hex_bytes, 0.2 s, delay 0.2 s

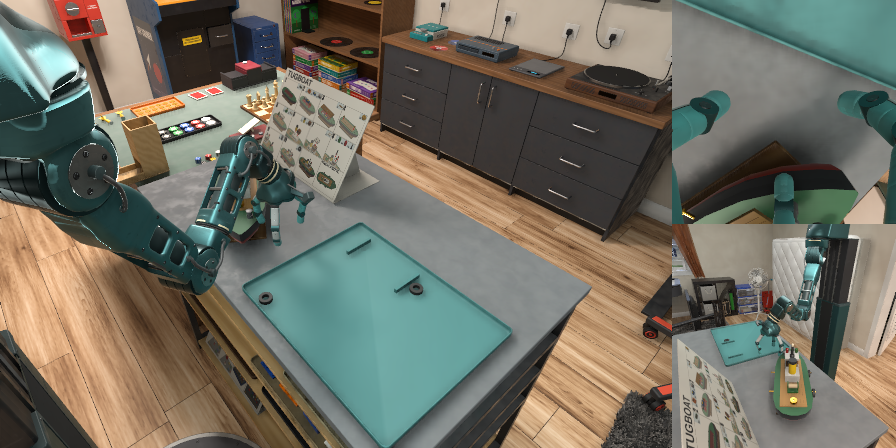R -143 668 827, -1 100 1, -86 0 -51, 96, tips 0 -56 153, 48 28 153, -49 28 153. Base. Camera 1586, 0 63 78, 100 0 0

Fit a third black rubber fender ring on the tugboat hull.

7B98CF7FB7ED80985C36E8008008008008008008107F07FF800800800
